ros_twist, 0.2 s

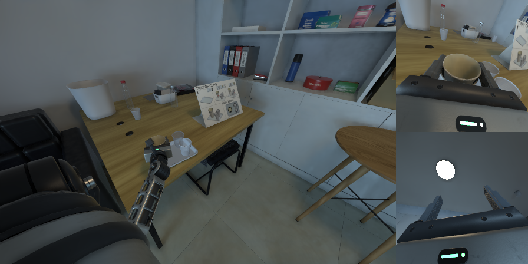R 83 -425 901, 23 -2 97, -50 -86 10, 97. L 389 526 126, 58 81 -8, 82 -58 0, 74. Base. Head 38 35. Camera 109 54 536, 65 50 -57, 62 -79 0

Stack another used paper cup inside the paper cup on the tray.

right_twist: {linear: {x: 0.000, y: 0.000, z: 0.000}, angular: {x: 0.00, y: 0.00, z: 0.00}}
right_gripper: {position: 0.097}
left_twist: {linear: {x: 0.000, y: 0.000, z: 0.000}, angular: {x: 0.00, y: 0.00, z: 0.00}}
left_gripper: {position: 0.110}
cmd_vel: {linear: {x: 0.000, y: 0.000}, angular: {z: 0.00}}
head: {pan: 0.00, tilt: 0.00}
